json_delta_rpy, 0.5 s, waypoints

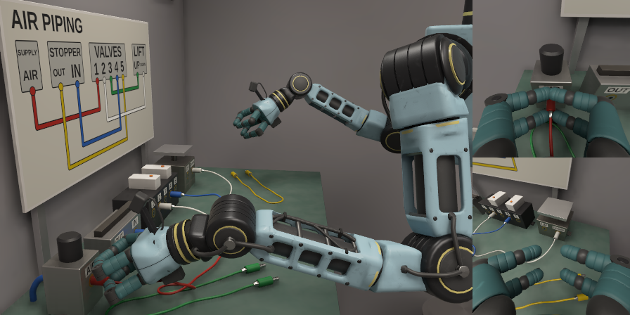R 624 13 153, 48 66 -58, 81 -59 0, 22, tips 19 -19 109, 19 19 109, -19 19 109, -19 -19 109. L 392 599 57, 77 49 -41, 54 -84 0, 0, tips 19 3 109, 19 -6 110, -19 -10 111, -19 9 111. Base. Camera -129 887 380, 63 -73 -25, -76 -65 0

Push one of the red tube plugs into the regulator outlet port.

{"right": {"position": {"x": -0.7, "y": -0.7, "z": 0.4}, "grip": 0.19, "thumb": {"thumb_x": 0.0, "thumb_y": -0.1, "thumb_z": 0.0}, "index": {"index_x": 0.0, "index_y": 0.0, "index_z": -0.1}, "middle": {"middle_x": 0.0, "middle_y": 0.0, "middle_z": -0.1}, "ring": {"ring_x": 0.0, "ring_y": -0.6, "ring_z": 0.1}}, "left": {"position": {"x": 2.3, "y": 0.6, "z": 0.1}, "grip": 0.17, "thumb": {"thumb_x": 0.0, "thumb_y": 15.9, "thumb_z": 1.1}, "index": {"index_x": 0.0, "index_y": -12.0, "index_z": -1.1}, "middle": {"middle_x": 0.0, "middle_y": -10.2, "middle_z": -1.6}, "ring": {"ring_x": 0.0, "ring_y": 11.2, "ring_z": -1.6}}, "base": {"forward": -0.2, "left": -0.1, "turn_left": 0.0}}
